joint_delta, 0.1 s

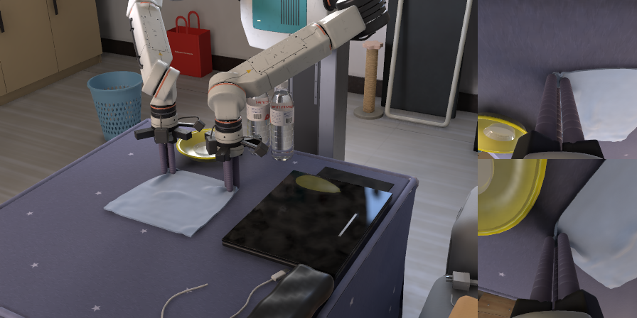R joints 100 7 53 62 97 76 -151, 716 -24 684, 1 0 -100, 8 100 0, 10. L joints 98 26 60 71 -51 -80 -12, 717 168 685, 0 0 -100, 97 26 0, 9. Torso joints 581. Camera 1870 901 1460, -76 -46 -46, -51 86 -4

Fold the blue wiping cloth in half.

R494496500491500500497495 L496496499495499503498495 T499
